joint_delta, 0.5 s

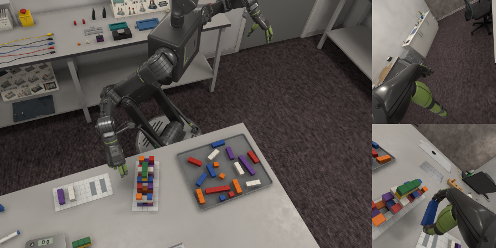R joints -47 18 88 115 62 -80 -10, 52 -621 193, 0 1 -100, 73 -68 0, 69, tips 15 4 125, 24 88 125, 6 88 125, -10 42 56, -22 42 51. L joints 20 71 12 134 73 -98 38, 366 344 367, 0 0 -100, -100 0 0, 96, tips 15 12 123, 21 -106 124, 4 -106 125, -13 -107 122, -28 -104 102. Torso joints 445. Base. Camera 542 -1142 1469, -21 55 -81, 90 42 6

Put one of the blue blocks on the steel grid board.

R521473486251541630252485t503534496i499482499m500483498r500500500l501499500 B500500500
